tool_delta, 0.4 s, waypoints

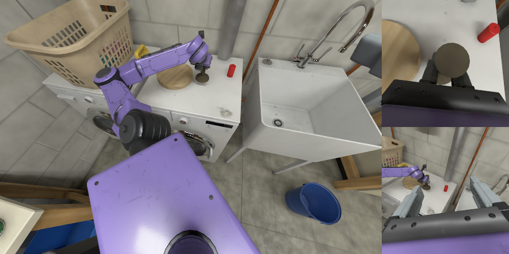R 251 61 158, -14 16 98, 90 -38 19, 94. L 69 422 625, 24 74 63, 94 0 -35, 27. Camera 554, 0 86 50, 100 0 0

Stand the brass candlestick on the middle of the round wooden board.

R500500499500500500500 L503461500502500498473
